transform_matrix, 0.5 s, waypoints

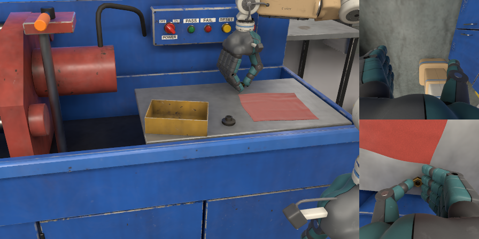R 524 -586 32, 1 0 -100, 99 12 1, 21, tips 0 -29 180, 43 17 184, 14 17 184, -14 17 184, -43 17 184. L 661 241 47, 0 0 -100, 0 -100 0, 156, tips 0 97 180, 43 -93 183, 14 -93 183, -14 -93 183, -43 -93 183. Camera 968 536 495, -18 -87 -46, -98 20 1
right matrix: -0.116 0.993 0.010 0.524 0.993 0.116 0.003 -0.586 0.002 0.010 -1.000 0.032; gripper: 0.021; thumb: 0.000 -0.029 0.180; index: 0.043 0.017 0.184; middle: 0.014 0.017 0.184; ring: -0.014 0.017 0.184; little: -0.043 0.017 0.184
left matrix: 1.000 -0.001 -0.003 0.661 -0.001 -1.000 0.003 0.241 -0.003 -0.003 -1.000 0.047; gripper: 0.156; thumb: 0.000 0.097 0.180; index: 0.043 -0.093 0.183; middle: 0.014 -0.093 0.183; ring: -0.014 -0.093 0.183; little: -0.043 -0.093 0.183

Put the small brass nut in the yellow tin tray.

right matrix: -0.116 0.993 0.011 0.524 0.993 0.116 0.003 -0.586 0.002 0.011 -1.000 0.052; gripper: 0.006; thumb: 0.000 -0.022 0.178; index: 0.043 0.014 0.183; middle: 0.014 0.015 0.183; ring: -0.014 0.015 0.183; little: -0.043 0.014 0.183
left matrix: 1.000 0.000 -0.002 0.661 0.000 -1.000 0.003 0.241 -0.002 -0.003 -1.000 0.047
